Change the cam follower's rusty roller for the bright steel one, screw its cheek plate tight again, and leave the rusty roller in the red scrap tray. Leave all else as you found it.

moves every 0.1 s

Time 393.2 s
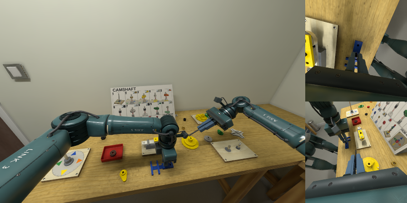C527 R557592348419558487485501599004e617568282 L514619324500600500516500401009e440556312

L500476501500493500500
L500476504500491500500
L499480505499490500500
L497483507500489500500
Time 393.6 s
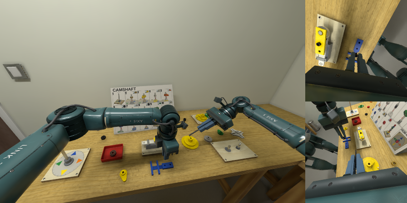C527 R557592348419558487485501599004e617568282 L514609325500600499528499404009e440551312

L495485510500488500500
L494487513500488500500
L492488515500487500500
L490491517500486500500
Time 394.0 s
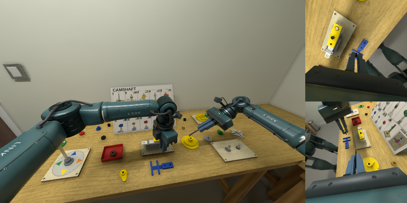C527 R557592348419558487485501599004e617568282 L511603331500600499546499411009e438548312

L490494518500487500500
L492496518500487500500
L493497518500487500500
L493499519500487500500
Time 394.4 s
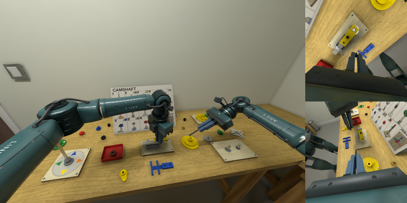C527 R557592348419558487485501599004e617568282 L507600338501600499563499423009e437547312

L493500521501487501500
L495502521501488501500
L496503519500489500500
L496505514500490500500
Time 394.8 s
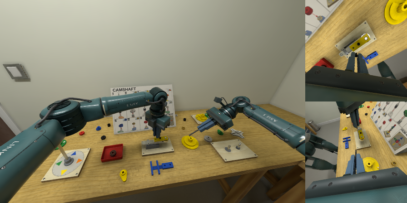C527 R557592348419558487485501599004e617568282 L505601347500600499577499436009e439548312

L497505510500491500500
L499509505500493500500
L500512501501496500500
L500509500501498500500
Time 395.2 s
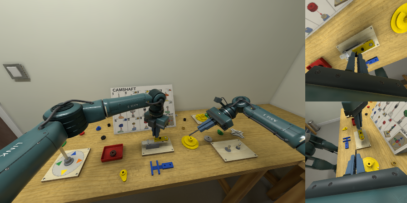C527 R557592348419558487485501599004e617568282 L504605350500600500583500444009e439549312

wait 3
L500500500
L500501500
hold
L500501499499499500500
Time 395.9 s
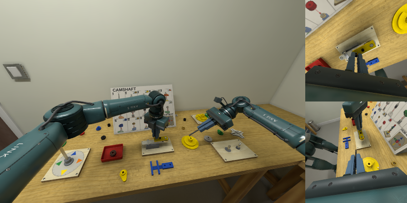C527 R557592348419558487485501599004e617568282 L504606350500600500583500445009e439550312

L500501499
L500502499
hold
L499502500
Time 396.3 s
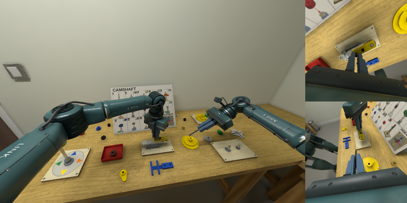C527 R557592348419558487485501599004e617568282 L504607350500600499584499445009e439550312

L500502500
L500502500
L500502500
L500503500
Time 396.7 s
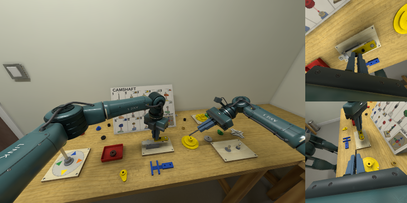C527 R557592348419558487485501599004e617568282 L504607350500600499584499445009e439551312

hold
L500502501
L500502501
L500502500
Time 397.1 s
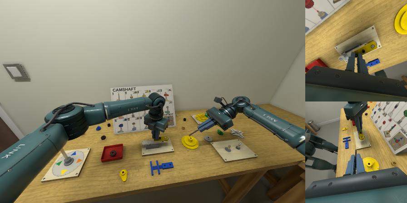C527 R557592348419558487485501599004e617568282 L504609350500600499584499445009e439551312

hold
L500501500
L500500500
hold
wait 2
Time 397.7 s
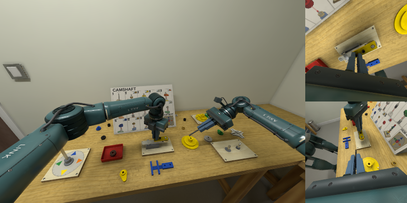C527 R557592348419558487485501599004e617568282 L504608350500600499584499445008e439551312

hold
hold
L500500500500523499500
L500501500500547499500
L500501500500554500500
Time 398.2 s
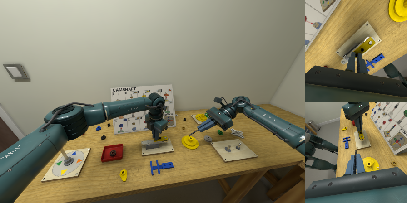C527 R557592348419558487485501599004e617568282 L504608350501600499560499420008e439551312

L500501500501554500500
L501501499500554499500
L501501499500554500500
L501501499500554500500
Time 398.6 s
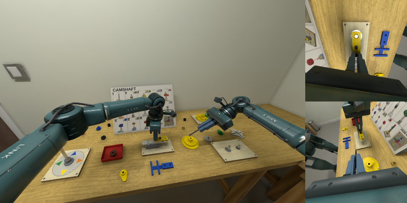C527 R557592348419558487485501599004e617568282 L504609350500600500482500402008e439551312

L501501499500552500500
L501501499499532500500
L501501498499510500507
hold
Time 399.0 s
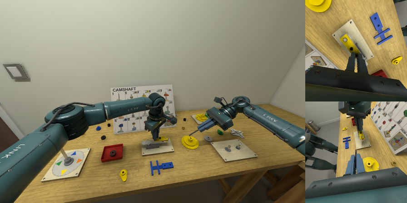C527 R557592348419558487485501599004e617568282 L504609350500600499437499422013e439551312

hold
L499500501500500500500
L499499501500496500500
L500499500500477500500
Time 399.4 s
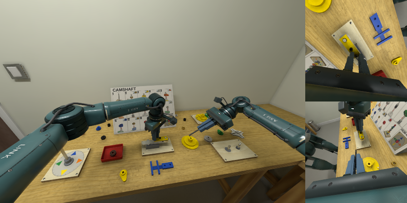C527 R557592348419558487485501599004e617568282 L504609350500600499439499421015e439551312

L500500500500456500500
L500500500500448500500
L500500500500445500500
L500500500500446500500
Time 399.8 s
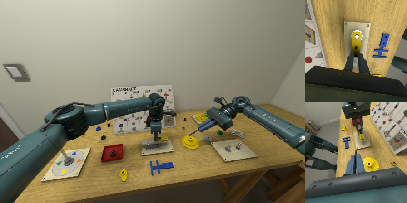C527 R557592348419558487485501599004e617568282 L504609350500600499509499400015e439551312

L500500501500446500500
L500500500500446500500
L500501500500449501500
L500501500500469501500
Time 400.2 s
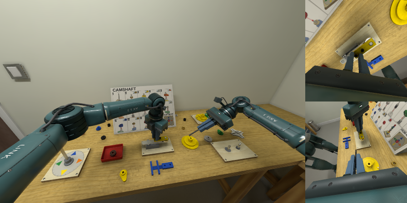C527 R557592348419558487485501599004e617568282 L504609350500600499578499437015e439552312

L500501500500489500500
L500501500
hold
L500500500500500500496
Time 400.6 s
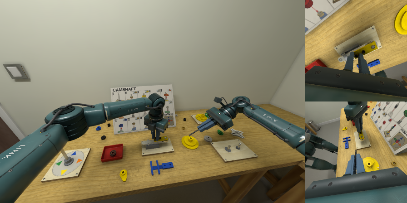C527 R557592348419558487485501599004e617568282 L504609350501600499584499445015e439552312

hold
L500500500500500500497
hold
L500500500500504500500
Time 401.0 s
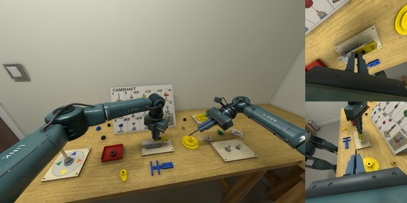C527 R557592348419558487485501599004e617568282 L504609350501600499584499446009e439552312

L500500500500523500500
L500500500500544500500
L501500500500553500500
L501500500500555500500
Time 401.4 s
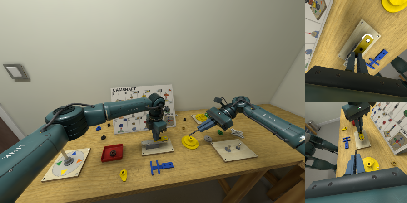C527 R557592348419558487485501599004e617568282 L504609350500600499543499410009e439552312

L501500500500555499500
L501500500500555499500
L501500500500555499500
L501499499500551500500
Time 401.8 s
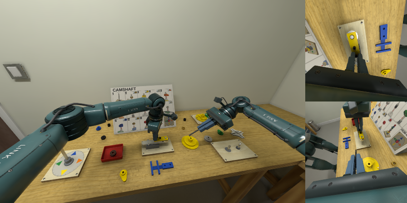C527 R557592348419558487485501599004e617568282 L504609350500600499462499408009e439552312

L501499499500531500500
L501499499500511500506
hold
hold
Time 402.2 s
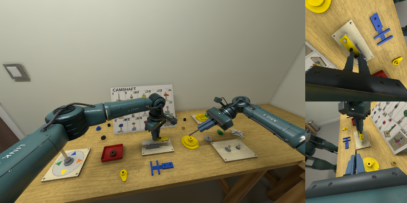C527 R557592348419558487485501599004e617568282 L505609350500600499437499422015e439552312

hold
L500501501500496500500
L500501500500477500500
L500500500500456500500
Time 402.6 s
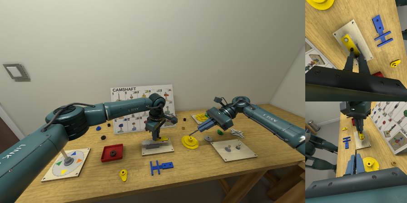C527 R557592348419558487485501599004e617568282 L505609350500600499450499414015e439552312

L499500500500447500500
L499500500500445500500
L500500500500445500500
L500500500500446500500
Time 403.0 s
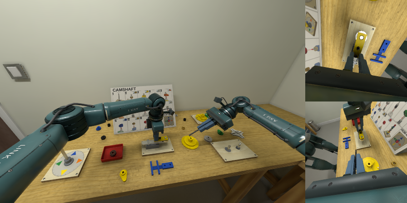C527 R557592348419558487485501599004e617568282 L504609350500600499529499404015e439552312

L500500500499446500500
L500500500499449500500
L500500500500469500500
hold
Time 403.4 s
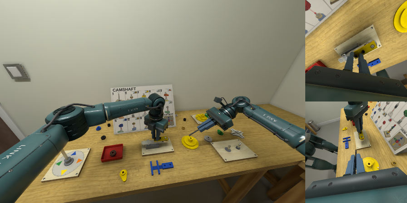C527 R557592348419558487485501599004e617568282 L504609350501600499583499444015e439552312

L500500500500498500500
hold
L500501500500500500496
hold
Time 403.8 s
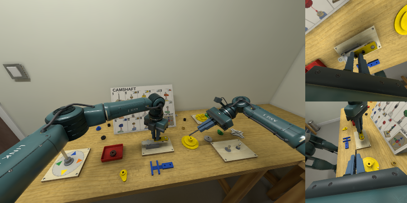C527 R557592348419558487485501599004e617568282 L504609350501600499584499446011e439552312

L500500500500501501497
hold
L500499500500500500500
hold
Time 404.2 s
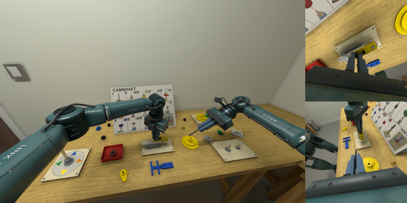C527 R557592348419558487485501599004e617568282 L504609350500600499584499445009e439552312

L500499500500512500497
L500499500500535500500
L500499500500550499500
L500499500500553499500
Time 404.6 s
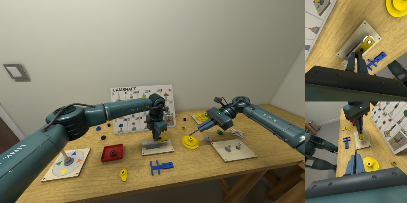C527 R557592348419558487485501599004e617568282 L504609350500600499552499415009e439552312

L500499500500555499500
L500499499500555500500
L500499499501555500500
L500499499500554500500
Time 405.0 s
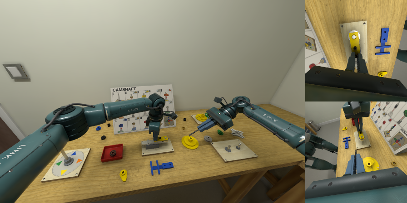C527 R557592348419558487485501599004e617568282 L504609350500600500471500404009e439552312

L500499499500542500500
L500499499500520500500
L500499499499505500506
hold
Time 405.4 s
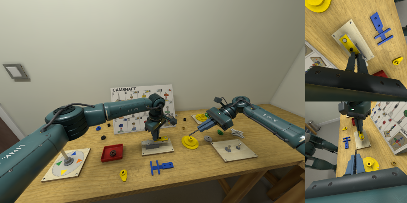C527 R557592348419558487485501599004e617568282 L504609350500600499437499422013e439552312

hold
hold
L500500501500487500500
L500500500500465500500
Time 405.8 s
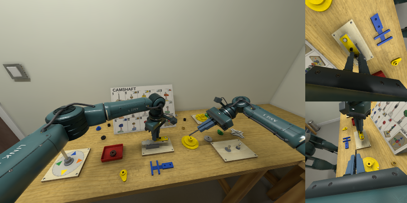C527 R557592348419558487485501599004e617568282 L504609350500600499444499417015e439552312

L500500500500451500500
L500500500500447500500
L500500501500446500500
L500500501500445500500
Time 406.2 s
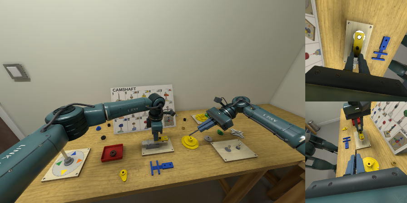C527 R557592348419558487485501599004e617568282 L504609350501600499518499402015e439552312

L500500500500445501500
L500500499500445501500
L500500500500458500500
L500500500500481500500
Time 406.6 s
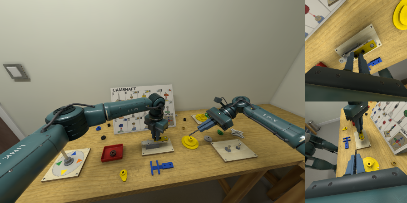C527 R557592348419558487485501599004e617568282 L504609350501600499581499442015e439552312

L500500500500495500500
hold
L500500500
L500500500500501500496
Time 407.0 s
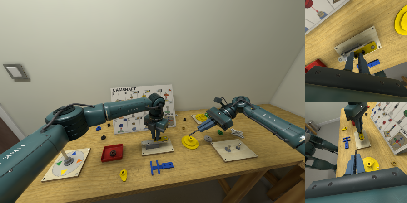C527 R557592348419558487485501599004e617568282 L504609350501600499584499446015e439552312

hold
L500500500500500500497
hold
hold
hold
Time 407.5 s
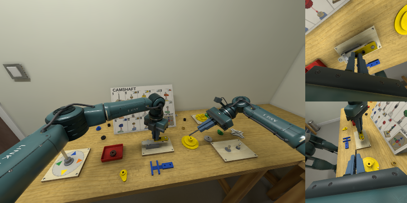C527 R557592348419558487485501599004e617568282 L504609350501600499584499445009e439552312

L500500500500523500500
L500501500500546500500
L500500500500555500500
L500500500500555500500
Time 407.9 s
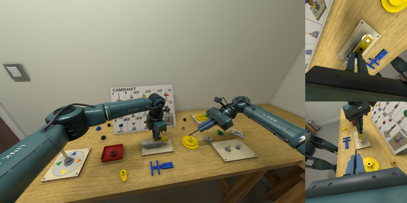C527 R557592348419558487485501599004e617568282 L504609350500600499542499409009e439552312

L500500500500554500500
L500500500500554499500
L500500500500554499500
L500500500500551500500
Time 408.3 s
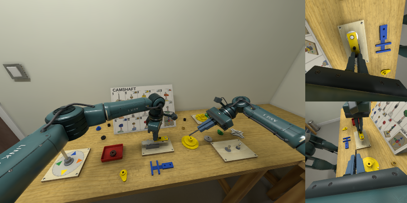C527 R557592348419558487485501599004e617568282 L504609350500600499462499408009e439552312

L500500500500532500500
L500500500500510500506
hold
L500500500500496500500
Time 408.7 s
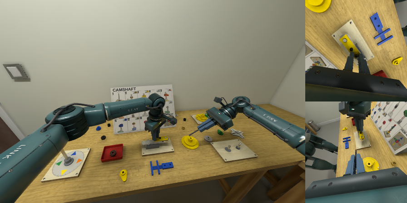C527 R557592348419558487485501599004e617568282 L504609350500600499437499422015e439552312

L500500500500477500500
L500500500500456500500
L500500500500448500500
L501500500500446500500
